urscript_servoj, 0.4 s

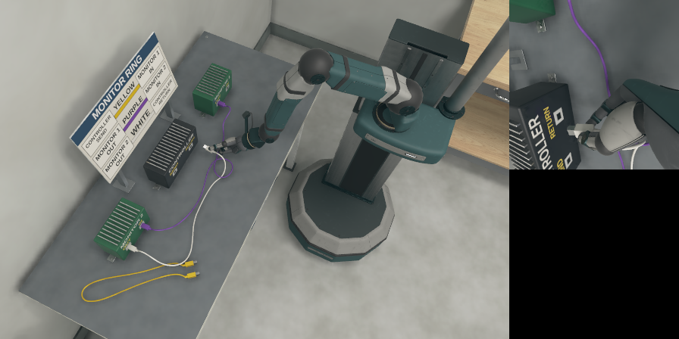R joints 61 57 111 -39 163, 353 -546 69, 63 -78 -6, -21 -10 -97, 2, tips 16 34 124, 16 57 126, 7 45 63. Torso joints 713. Base. Camera 1023 -106 1454, -43 -17 -89, -43 90 3
servoj([1.0704, 0.9998, 1.9343, -0.6830, 2.8403])
rq_move(249)
set_thumb([0.016, 0.034, 0.124])
set_index([0.016, 0.057, 0.126])
set_middle([0.007, 0.045, 0.063])
set_torso([0.713])
set_base([0.000, 0.000, 0.0000])

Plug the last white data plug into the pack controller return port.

servoj([1.0732, 1.0013, 1.9342, -0.6858, 2.8419])
rq_move(255)
set_thumb([0.019, 0.041, 0.123])
set_index([0.017, 0.049, 0.124])
set_middle([0.007, 0.045, 0.064])
set_base([0.000, 0.000, -0.0001])
